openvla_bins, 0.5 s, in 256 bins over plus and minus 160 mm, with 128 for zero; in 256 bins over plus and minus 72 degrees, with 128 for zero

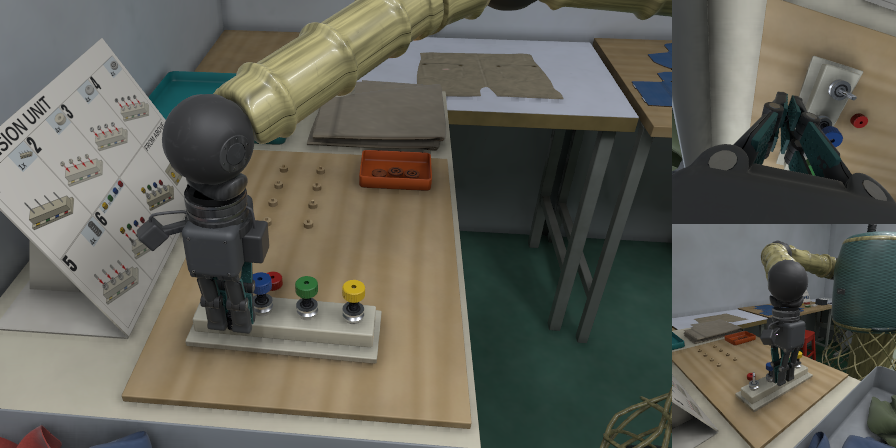R -124 106 747, 0 81 58, 15 -58 80, 5. Base. Camera 1426, 0 -81 -58

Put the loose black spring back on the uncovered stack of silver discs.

107 82 153 128 128 128 14 128 128 128
